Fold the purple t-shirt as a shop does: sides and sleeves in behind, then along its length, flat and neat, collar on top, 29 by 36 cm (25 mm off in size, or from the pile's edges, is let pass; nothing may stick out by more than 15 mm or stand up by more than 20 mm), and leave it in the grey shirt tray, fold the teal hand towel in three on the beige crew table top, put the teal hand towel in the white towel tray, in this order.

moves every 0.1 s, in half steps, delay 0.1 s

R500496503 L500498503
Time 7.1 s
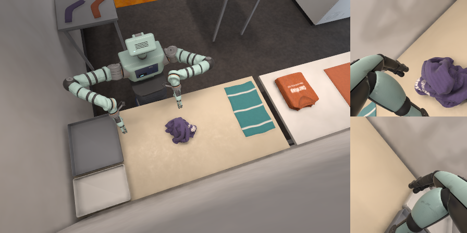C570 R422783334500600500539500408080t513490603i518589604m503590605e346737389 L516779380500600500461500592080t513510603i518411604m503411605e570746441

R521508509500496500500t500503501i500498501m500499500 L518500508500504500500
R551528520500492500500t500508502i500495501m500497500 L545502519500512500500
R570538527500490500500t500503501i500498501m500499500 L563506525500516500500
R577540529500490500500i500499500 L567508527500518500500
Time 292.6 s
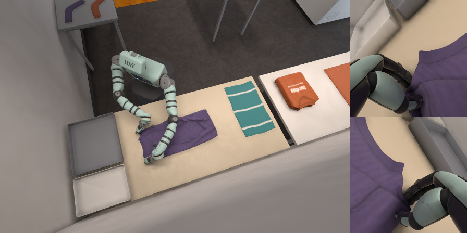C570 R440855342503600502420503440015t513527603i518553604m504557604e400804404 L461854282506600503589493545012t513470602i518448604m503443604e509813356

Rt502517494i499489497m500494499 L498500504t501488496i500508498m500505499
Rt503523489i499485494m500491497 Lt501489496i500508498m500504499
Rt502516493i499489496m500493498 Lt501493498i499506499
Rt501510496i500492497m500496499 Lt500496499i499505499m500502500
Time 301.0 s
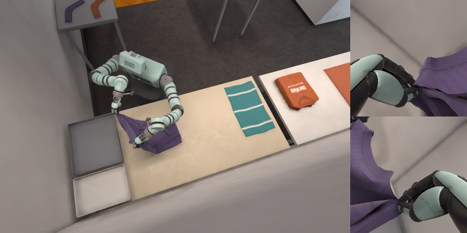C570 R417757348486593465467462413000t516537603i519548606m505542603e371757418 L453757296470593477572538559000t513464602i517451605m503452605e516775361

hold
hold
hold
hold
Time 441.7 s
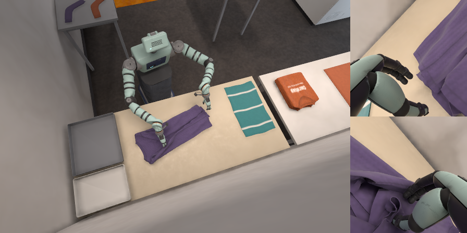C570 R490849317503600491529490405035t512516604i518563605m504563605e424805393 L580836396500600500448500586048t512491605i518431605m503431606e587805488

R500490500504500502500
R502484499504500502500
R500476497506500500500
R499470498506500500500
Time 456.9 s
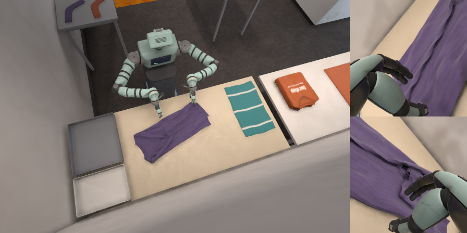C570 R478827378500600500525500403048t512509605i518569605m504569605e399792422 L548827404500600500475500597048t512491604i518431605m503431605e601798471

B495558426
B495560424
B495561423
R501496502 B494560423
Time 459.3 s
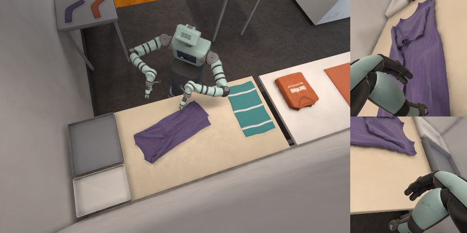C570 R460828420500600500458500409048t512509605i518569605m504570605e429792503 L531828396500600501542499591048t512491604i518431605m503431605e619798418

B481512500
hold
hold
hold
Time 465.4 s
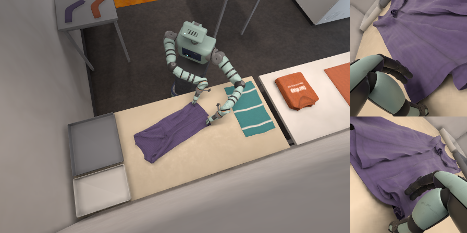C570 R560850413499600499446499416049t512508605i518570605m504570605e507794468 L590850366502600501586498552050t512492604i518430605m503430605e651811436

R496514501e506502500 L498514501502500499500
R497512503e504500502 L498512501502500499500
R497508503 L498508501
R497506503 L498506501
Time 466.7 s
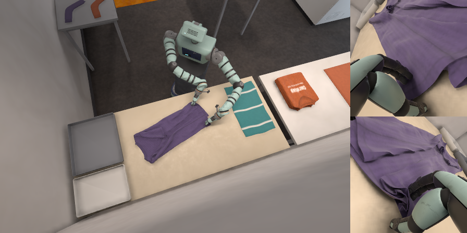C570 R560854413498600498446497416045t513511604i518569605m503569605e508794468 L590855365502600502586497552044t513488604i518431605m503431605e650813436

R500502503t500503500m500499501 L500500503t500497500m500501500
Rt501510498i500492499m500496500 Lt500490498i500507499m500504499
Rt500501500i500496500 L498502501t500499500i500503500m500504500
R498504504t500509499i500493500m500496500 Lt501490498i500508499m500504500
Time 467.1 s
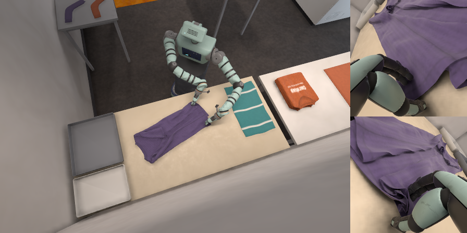C570 R559854413498600498446497416034t513519604i518565605m503566605e508794468 L589855365502600502586497552033t513481604i518436605m503435604e650813435

Rt499496501i500499501m500499501 Lt500504501i500500501m500501501
R500502503t500504500i500497500m500499501 L501500502t500501501i500501501m500501501
Rt501512497i499490498m500495499 Lt500498500i500502500m500501500
R498504501t500501500i500495500m500496500 L498502501t501482496i500511498m500506499
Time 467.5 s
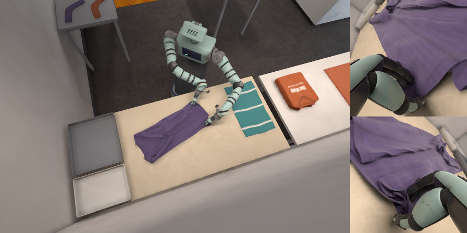C570 R559854413498600498446497416026t513523604i518561605m503563605e508794468 L589855365502600502586497552030t513481604i518438605m503437605e650813435

Rm500496501 L497502500t503470489i499520494m501510497
R497502503t500500501i500499500m500500501 Lt503469486i499522492m501512496
Rt501517495i499490497m500496499 L498498501t502479489i499516493m500510497
R498504501t503530488i499482494m500491497 Lt502485493i500514495m500506499
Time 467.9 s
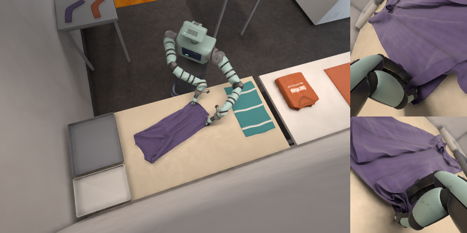C570 R559854412498600498446497416021t513524604i518557605m504559605e508795468 L589855365502600502586497552000t514460599i517450603m504448602e649814435

Rt504530485i499480493m500490497 L497498500t502485492i500515494m500505499
Rt503521489i500484494m500492498 Lt502486493i501515495m500504500
R498500504t503521488i500483493m500493498 L497498503t501490496i500513496m500503500
Rt503522488m500493498
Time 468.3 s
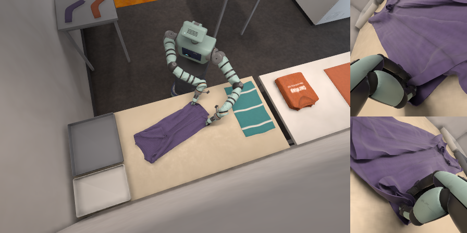C570 R559854412499600498446498416003t515537601i518551604m503553603e508795468 L589855365502600502586497552000t514459599i518450604m504452602e649814435

R498502501t502523487i498482492m501492497 Lm500503500
Ri498481492 L498500501t502487494i499514494m500504499
Rt503523487i500480492m501492498 L497500500t503481489i499519491m500506497
R497502503 Lt503480489i499520491m501507497
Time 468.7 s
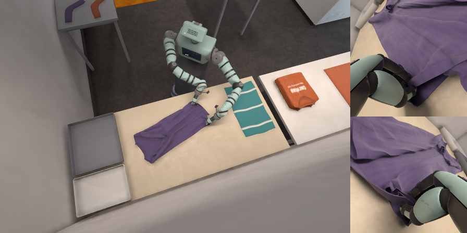C570 R559854412499600498446498416002t514537601i517551604m504552603e508795468 L588855364502600502586497552000t514459600i518450604m503453603e648814435

Rt503524486m500492497
Rt502526485i496481491m499491496 Lt502481490i498519492
Lt503479488i497520491m500507497
L498500501t503478487i498521490m500508497
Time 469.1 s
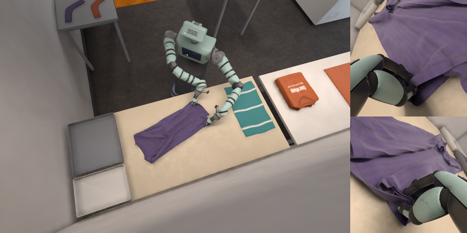C570 R558854412499600498446498416002t516536602i521550604m504552604e508795468 L588855364502600502586497552000t513459600i517451605m504453603e648814435

Ri496480491 Li500522489
Li498522489m500508496
hold
Rm501491497
hold
Rt503527485
Ri498479490m501491496
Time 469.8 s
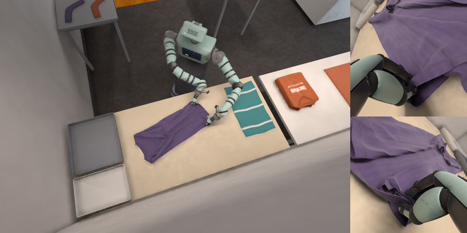C570 R558854412499600498446498416002t515536602i520550605m504551604e508795468 L588855364502600502586497552000t514459601i518451605m503454604e648814434

Rt503527484
Rm501490496
hold
R497498500500500500500m500490496 L497496500
R493490498498500501500t502528484 L493486498498500504500
R490482498496500501500 L490478498495498507500
R490476498496500501500i496478490 L490474498495498507500
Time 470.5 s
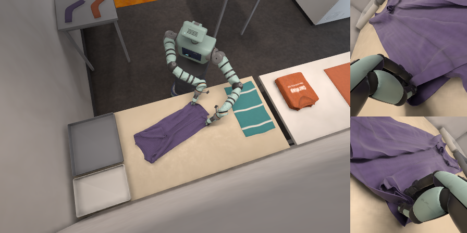C570 R557853411498600497446497416002t516536602i520550605m504551604e506794468 L587854363500600501586499552000t514459601i518451605m503454604e648813434

R489474499497500503500t502528483 L490472498495498507500
R489474499495500504500m500489495 L490472498495498507500m501508496
R490474498i497477489 L490474498495500507500
R490476498497500503500t502529483 L490476498495500507500
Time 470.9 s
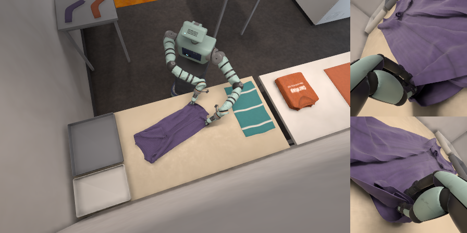C570 R555847410496600494446493416001t515536603i519550605m503550604e505790468 L585848362495600497585506553000t514459601i518451605m504454604e648813434

R492482497497500503500 L493482498497498505500t503478486
R494490500 L496488501
Ri499476488
hold
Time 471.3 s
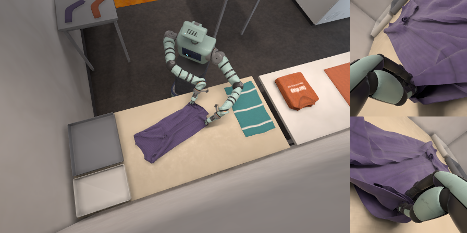C570 R554846409495600493446491416001t514536603i517551605m503550604e504789468 L584845361493600495584509553000t514459601i518451605m504454604e649812434

L500498503
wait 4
R500496503
hold
R493490501497500500500 L494490500498500501500
R482476494494500502500 L484478493497500505500
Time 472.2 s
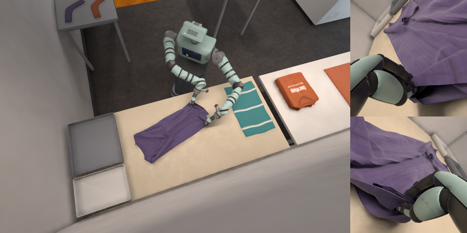C570 R554845408495600492446491416001t514536603i518551605m503550604e504789468 L583845361492600495584509553000t514459601i518451605m504454604e648812434

R477468491493500504500 L477468488495500507500
R475468490494500505500 L477464488495498507500
R475466490494500505500 L477464488495498507500
R475466490491500505500 L477466488494498508500
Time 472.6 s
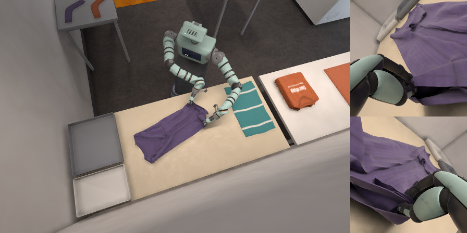C570 R548837405491599486446484417001t514537603i518551606m503550605e500785468 L578837357486599491583516554000t514459601i518451605m504454604e645811432

R475466490491500505500 L477466488494498508500
R475466490494500505500 L477466488495500507500
R475466490494500505500 L475466487495500507500
R475466490493500504500 L475466487495498507500
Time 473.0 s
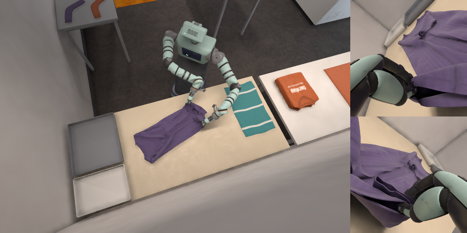C570 R543831402488598482447478418001t514537603i518551606m503550605e497782469 L573831354482598488582522553000t514459601i518451605m504454604e640810429

R474466491493500504500 L477466488495498507500
R475466492491500505500 L477464488494498508500
R475466490492500507500 L477466488494498508500
R475466490494500505500 L478466487495498507500
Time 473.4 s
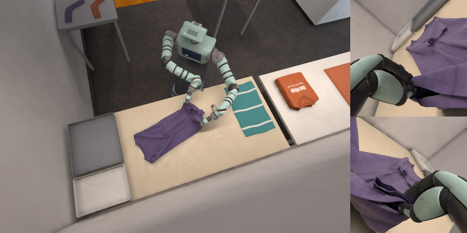C570 R537824399484596476448472419001t514537603i518551606m503550605e494778469 L568825350476596485580528554000t514459601i518451605m504454604e636809427

R481474493494500502500m501489495 L482472492495500504500
R490486498 L490486498497500503500
R498494501498500501500 L497494503
Ri498475488
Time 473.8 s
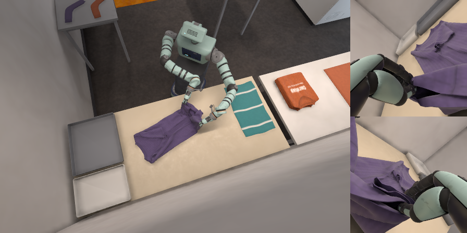C570 R535821397483595474448469420001t514537603i518551606m502550605e492777470 L565821348474595483579531553000t514459601i518451605m504454604e634808426

hold
hold
hold
Rt503529482 L498494504
hold
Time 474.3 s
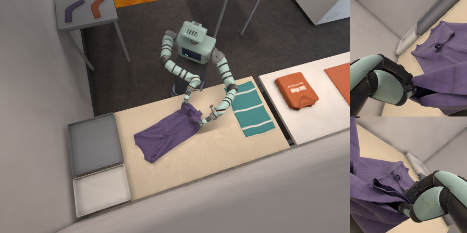C570 R535821397483595474448469420001t515537603i518551606m502550605e492777470 L565821349474595483579531553000t514459601i518451605m504454604e634808426

hold
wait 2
R494484502498502501500 L494484500498500501500
R489472499495502504500 L489470496497500505500
R486466496494502502500 L489466496497500505500
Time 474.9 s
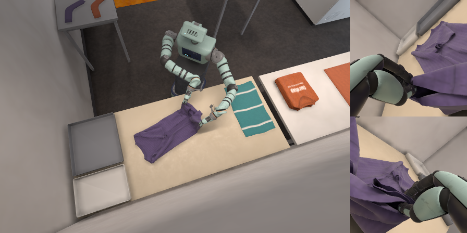C570 R534819397482595473448468421001t514537603i518551606m502550605e492776470 L564819348473595482578532553000t514459601i518451605m504454604e633807425

R486466496494504502500 L489466496495500504500
R486468496495504504500 L488466495495500504500
R487470498495502504500 L489470493497500505500
R493480501 L493480498
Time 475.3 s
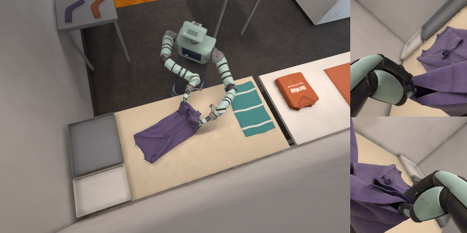C570 R531813395479593470447464423001t514537603i518551606m502550605e492773471 L562813346470593480577536552000t514459600i518451605m504454604e630805424

R497492503
R498496504
hold
hold
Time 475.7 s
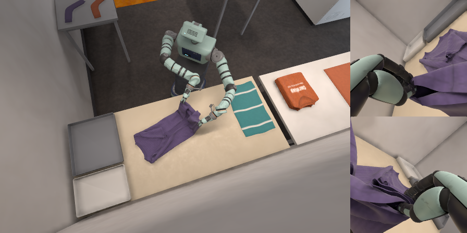C570 R531811395479593470447463424001t514537603i518551606m502550605e492773471 L561811346469593479577537552000t514459600i518451605m504454604e630805423

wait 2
B504497500
B513492500
B523486500
B532480500
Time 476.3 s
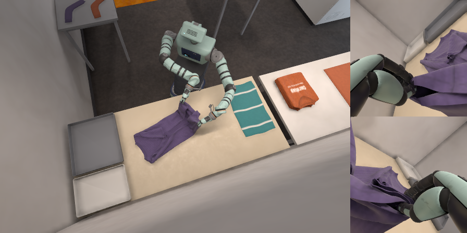C570 R526811392478593469447462424001t514537603i518551606m502550605e486773467 L557811343469593479577538552000t514459600i518451605m504454604e623805420

B540474500
B547470500
B551468500
R501496504498500501500 B552467500
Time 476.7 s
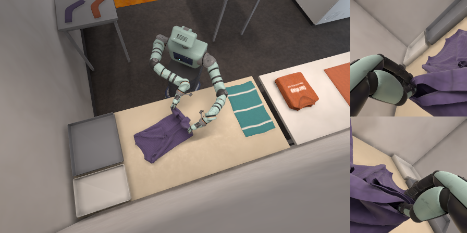C570 R505811378479593470447463424001t514537603i518551606m502550605e466773454 L536811329469593479577537552000t514459600i518451605m504454604e604805407

B551467500
B549469500
B545472500
B538476500
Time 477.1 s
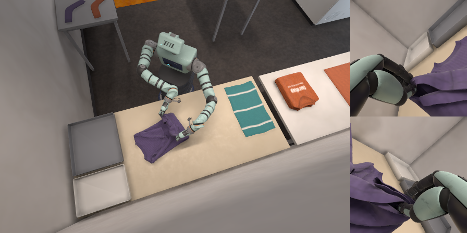C570 R483812364478593469447462424001t514537603i518551606m502550605e445773440 L514812315469593479577537552000t514459600i518451605m504454604e583805393

B530481500
B520487499
B510494500
hold
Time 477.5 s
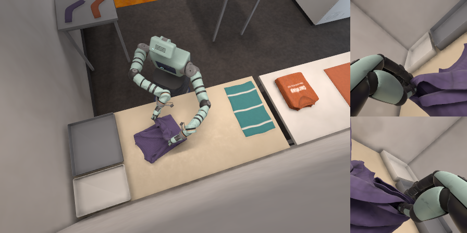C570 R473811358478593469447462424001t514537603i518551606m502550605e435772434 L504811309469593479577537552000t514459600i518451605m504454604e574805387

hold
hold
hold
L493498501
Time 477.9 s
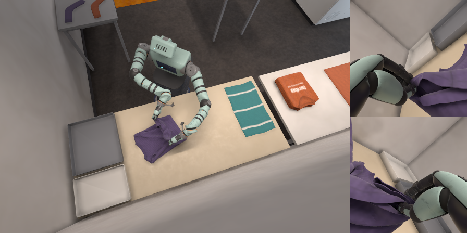C570 R474811358478593469447462424001t514537603i518551606m502550605e435773434 L505811309469593479577537552000t514459600i518451605m504454604e573805387

hold
hold
hold
hold
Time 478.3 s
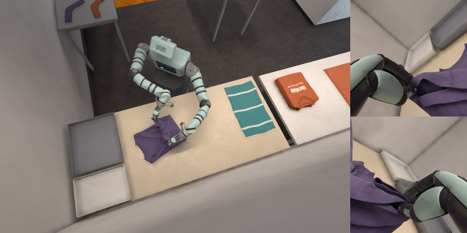C570 R474811358478593469447462424001t514537603i518551606m502550605e435773434 L505811309469593479577537552000t514459600i518451605m504454604e573805387

hold
hold
R485508495498500501500 L488508495498498501500
R474520488 L478520487
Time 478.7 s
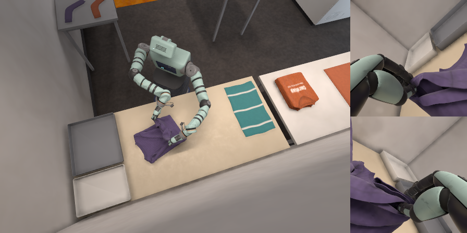C570 R472813357478592469448461424001t514537603i518551606m502550605e435773434 L504813308469593479576538552000t514459600i518451605m504454604e572805387

R469526485497500500500 L474526485497496503500
R466524485496500501500 L474524485
R467524486497500503500 L474524485497496503500
R470524486497500503500 L474524485497496503500
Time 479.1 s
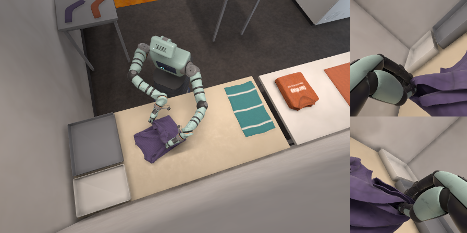C570 R466819353477592467448460425001t514537603i518551606m502550605e431778434 L498819304467592477574540554000t514459600i518451605m504454604e566808386

R469524485496500501500 L475524487497496503500
R471522485496500501500 L475520487497496503500
R482514494 L486510493
L496500501
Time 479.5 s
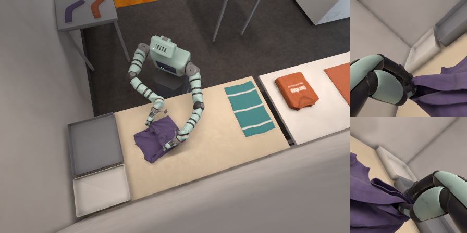C570 R460824349476591465448458426001t514537603i518551606m502550605e429782433 L494824300467591475573542555000t514459600i518451605m504454604e561810385

hold
hold
hold
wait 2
R501496504 L502496506 B501499500
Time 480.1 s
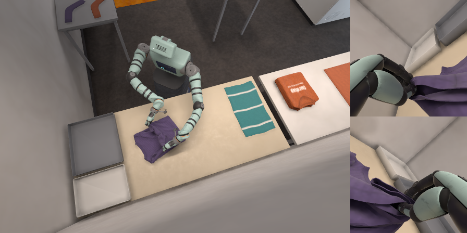C570 R461824350476591465448458426001t514537603i518551606m502550605e429782433 L494824300467591475573542555000t514459600i518451605m504454604e561810385

R505496506 L507494508 B503498500
R509496508 L508494509 B504497500
R511498509 L511498509 B505496500
R513496512 L515498511 B507495500
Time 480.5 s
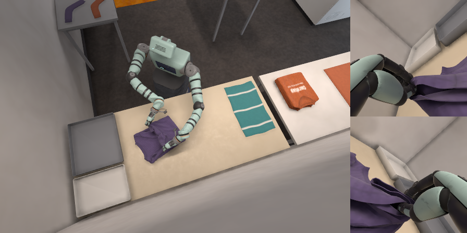C570 R461824349476591465448458426001t514537603i518551606m502550605e428782432 L494824300467591475573542554000t514459600i518451605m504454604e561811385

R517496514 L517494514 B508494500
R520498514 L520496514 B509493500
R523496515 L523496515 B510492500
R523496515 L524496516 B511492500
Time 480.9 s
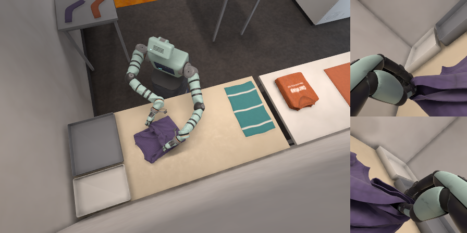C570 R461824350476591465448458426001t514537603i518551606m502550605e426782429 L494824300467591474573542555000t514459600i518451605m504454604e563812384

R524496516 L526496518 B512491499
R527496516e521496497 L526496518 B512491499
R526496518 L526496518 B512491500
R527496519 L528496518 B512490500
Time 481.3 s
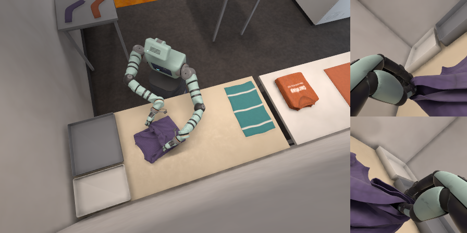C570 R461824349476591465448458426001t514537603i518551606m502550605e423780426 L494824300467591474573542554000t514459600i518451605m504454604e564813383

R527496519 L528496518 B512490500
R526496518 L526494518 B513491500
R526498518 L526496518 B512491500
R524498516 L526498515 B511491500
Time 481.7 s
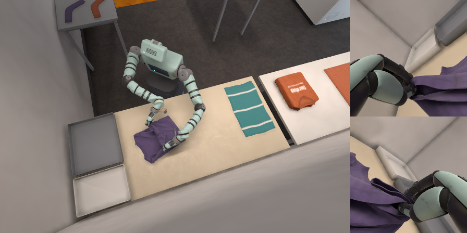C570 R461824350476590465448457426001t514537603i518551606m502550605e421780423 L494824300467591474573542554000t514459600i518451605m504454604e564813383

R524496516 L521496516 B511492500
R521496516 L520494514 B510493500
R516496513 L519496513 B508494500
R515496511 L516496513 B507495500
